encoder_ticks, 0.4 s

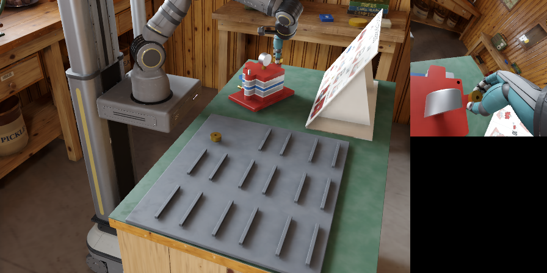R joints -41 31 -44 83 56 90 -115, 457 172 124, 0 0 -100, -28 96 0, 23, tips 13 21 104, 18 56 105, 4 57 105. Torso joints 489. Base. Camera 728 -1112 657, -32 77 -55, 92 38 -1
1576,2397,1546,2994,2682,3069,738,23,13,21,104,18,56,105,4,57,105,489,0,0,2048

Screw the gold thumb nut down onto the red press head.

1444,2261,1469,3176,2677,2813,975,8,15,41,99,17,44,101,4,49,102,489,0,0,2048
